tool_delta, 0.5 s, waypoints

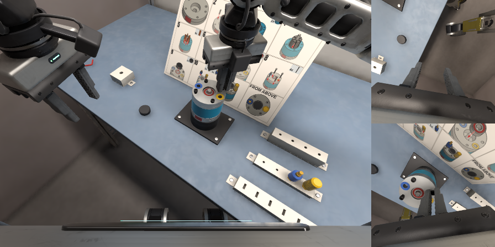R 94 296 303, 0 100 -1, 97 1 23, 9. L -199 247 204, 0 100 0, -36 0 -93, 50. Base. Head 0 57. Camera 441, 0 84 54, 100 0 0

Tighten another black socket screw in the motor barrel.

R500500500500500591497 L500500500 B500500500 E500500
